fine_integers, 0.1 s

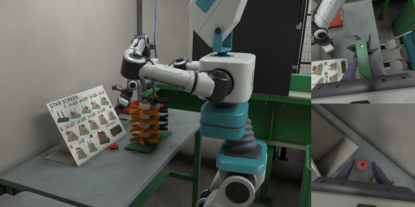R 712 -142 31, 43 25 -87, 50 -87 0, 68. L 421 -28 278, -3 -34 -94, -100 7 1, 43. Base. Camera -137 1348 630, 34 -90 -27, -93 -36 1
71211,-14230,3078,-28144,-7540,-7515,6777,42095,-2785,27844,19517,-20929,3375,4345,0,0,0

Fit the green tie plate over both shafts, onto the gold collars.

71204,-14181,2193,-28147,-7554,-7538,6777,42045,-2834,27284,19521,-20927,3385,3352,-5,0,4
